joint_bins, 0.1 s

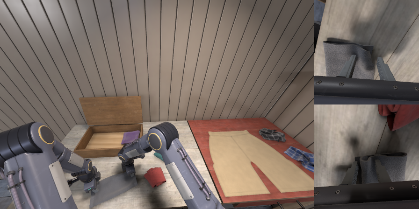R joints -39 72 3 83 -28 42 -46, 406 141 25, 0 0 -100, -94 -34 0, 37. L joints 12 37 -21 121 -22 15 -77, 342 344 26, 0 0 -100, 94 33 0, 47. Torso joints 563. Base. Camera 62 -5 796, 83 -6 -56, -8 -100 0

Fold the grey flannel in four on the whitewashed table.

128 128 128 127 128 129 128 38 128 128 129 127 128 129 128 38 128 128 128 128
